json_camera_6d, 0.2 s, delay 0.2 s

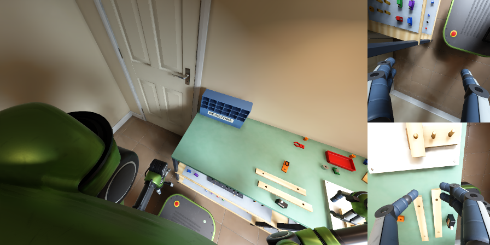R 698 387 563, 1 62 78, -46 70 -55, 42, tips 0 -30 146, 12 29 146, -12 29 146. L -132 382 807, 8 40 91, -31 88 -35, 126, tips 0 75 145, 12 -74 147, -12 -74 147. Base. Camera 1577, 0 -61 -79
{"right": {"position": [0.698, 0.387, 0.563], "rotation": [0.887, 0.354, -0.298, -0.462, 0.698, -0.546], "gripper": 0.042, "thumb": [0.000, -0.030, 0.146], "index": [0.012, 0.029, 0.146], "middle": [-0.012, 0.029, 0.146]}, "left": {"position": [-0.132, 0.382, 0.807], "rotation": [0.946, 0.258, -0.197, -0.314, 0.881, -0.353], "gripper": 0.126, "thumb": [0.000, 0.075, 0.145], "index": [0.012, -0.074, 0.147], "middle": [-0.012, -0.074, 0.147]}, "base": [0.000, 0.000, 0.000]}

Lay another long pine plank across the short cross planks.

{"right": {"position": [0.596, 0.360, 0.598], "rotation": [0.887, 0.362, -0.286, -0.461, 0.699, -0.546], "gripper": 0.042, "thumb": [0.000, -0.030, 0.145], "index": [0.012, 0.030, 0.146], "middle": [-0.012, 0.029, 0.146]}, "left": {"position": [-0.132, 0.382, 0.808], "rotation": [0.946, 0.257, -0.198, -0.313, 0.882, -0.353], "gripper": 0.126, "thumb": [0.000, 0.075, 0.145], "index": [0.012, -0.074, 0.147], "middle": [-0.012, -0.074, 0.147]}, "base": [0.000, 0.000, 0.000]}
